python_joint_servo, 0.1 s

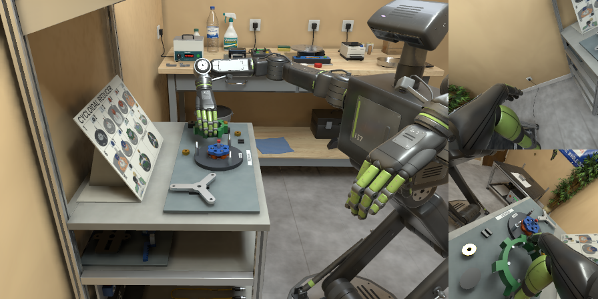R joints 99 78 -99 68 128 -91 -91, 408 -497 73, -1 -1 -100, 16 99 -1, 96, tips 17 -19 120, 22 111 121, 4 110 124, -13 119 113, -28 103 103. L joints 118 79 -73 128 -86 98 -130, 351 304 261, -1 0 -100, -100 -1 1, 96, tips 15 12 123, 21 -106 124, 4 -106 125, -13 -107 122, -28 -104 102. Torso joints 353. Base. Camera 781 691 618, -30 -83 -46, -94 34 1
right.servo_j([1.720, 1.368, -1.731, 1.184, 2.240, -1.589, -1.594])
right.gripper.move(0.096)
right.move_thumb(0.017, -0.019, 0.120)
right.move_index(0.022, 0.111, 0.121)
right.move_middle(0.004, 0.110, 0.124)
right.move_ring(-0.013, 0.119, 0.113)
right.move_little(-0.028, 0.103, 0.103)
left.servo_j([2.061, 1.382, -1.276, 2.242, -1.503, 1.707, -2.272])
left.gripper.move(0.096)
left.move_thumb(0.015, 0.012, 0.123)
left.move_index(0.021, -0.106, 0.124)
left.move_middle(0.004, -0.106, 0.125)
left.move_ring(-0.013, -0.107, 0.122)
left.move_little(-0.028, -0.104, 0.102)
torso.move(0.353)
base.move(0.000, 0.000, 0.000)

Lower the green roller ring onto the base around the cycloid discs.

right.servo_j([1.770, 1.382, -1.688, 1.300, 2.219, -1.578, -1.430])
right.move_thumb(0.015, 0.013, 0.126)
right.move_index(0.021, 0.087, 0.127)
right.move_middle(0.005, 0.094, 0.126)
right.move_ring(-0.012, 0.115, 0.115)
left.servo_j([2.061, 1.383, -1.276, 2.243, -1.503, 1.706, -2.272])
